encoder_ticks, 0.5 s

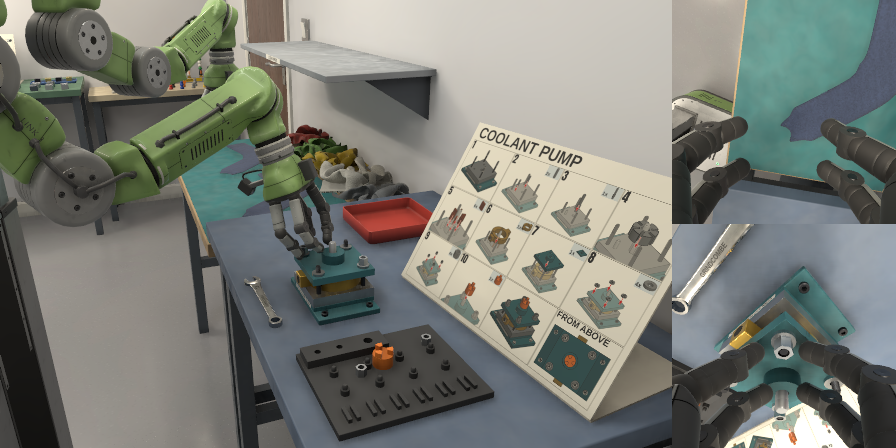R joints -36 -11 30 91 117 123 108, 449 -33 93, 32 -18 -93, 48 87 0, 25, tips 18 -22 147, 18 19 147, -18 17 146, -18 -17 146. L joints 59 -11 64 60 119 149 -97, 297 559 170, 0 0 -100, 92 39 0, 55, tips 19 35 146, 18 -36 146, -18 -35 147, -18 35 146. Torso joints 847. Base. Camera 369 -898 481, 13 92 -38, 99 -14 -1
1635,1919,2384,3085,3381,3449,3272,25,18,-22,147,18,19,147,-18,17,146,-18,-17,146,2723,1928,2772,2730,3405,3740,941,55,19,35,146,18,-36,146,-18,-35,147,-18,35,146,847,0,0,2048

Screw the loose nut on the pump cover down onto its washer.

1658,1878,2382,3133,3481,3356,3126,20,18,-19,147,18,18,147,-18,17,146,-18,-18,146,2723,1928,2773,2730,3404,3740,941,55,19,35,146,18,-36,146,-18,-35,147,-18,35,146,847,0,0,2048
